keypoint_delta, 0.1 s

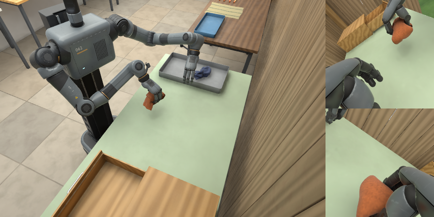R -39 885 871, 3 100 -1, 81 -3 -59, 20, tips 16 24 123, 25 61 125, 6 59 125, -13 54 121. L 158 845 1024, -1 100 0, 25 0 97, 70, tips 16 -3 123, 27 -89 125, 6 -90 124, -16 -90 121. Base. Camera 988, 0 75 66, 100 0 0

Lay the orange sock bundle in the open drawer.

R492486475503500498496501503t500503500i500498500m500500499r500500500 L500500500501500504499500495t500500500i500500500m500499500r500500500 B500500500
